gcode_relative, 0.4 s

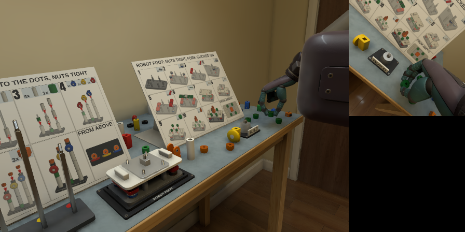R 412 -379 62, 0 1 -100, 99 16 0, 13, tips 15 34 124, 24 61 125, 6 62 124, -11 43 56, -22 42 50. Base. Camera 52 398 329, 71 -63 -31, -68 -73 -6

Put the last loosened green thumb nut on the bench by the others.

G91 G1 X0.1 Y-2.3 Z-30.0 A-0.1 B0.1 C-3.1 S0.0
M100 (thumb) -1.3 -4.7 2.8
M100 (index) -0.4 1.1 0.8
M100 (middle) 0.0 1.4 0.9
